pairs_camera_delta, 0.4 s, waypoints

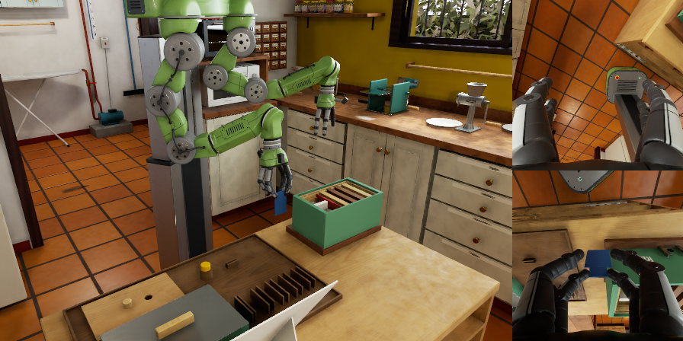R 72 70 1339, 12 97 22, 83 -21 52, 38, tips 19 -27 147, 18 27 147, -18 22 149, -18 -21 149. L 295 -185 1686, 1 93 38, -40 35 -85, 126, tips 18 74 147, 18 -74 147, -18 -74 147, -18 74 147. Base. Camera 725, -1 -93 -38

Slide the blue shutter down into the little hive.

R: position x=+36 y=-11 z=+23 rotation rx=+1.1 ry=-2.5 rz=-0.5 thumb thumb_x=+0 thumb_y=+0 thumb_z=+0 index index_x=+0 index_y=+1 index_z=+0 middle middle_x=+0 middle_y=-4 middle_z=-1 ring ring_x=+0 ring_y=+5 ring_z=-1 | L: position x=+0 y=+0 z=+1 | base forward=+0 left=+0 turn_left=+0.0
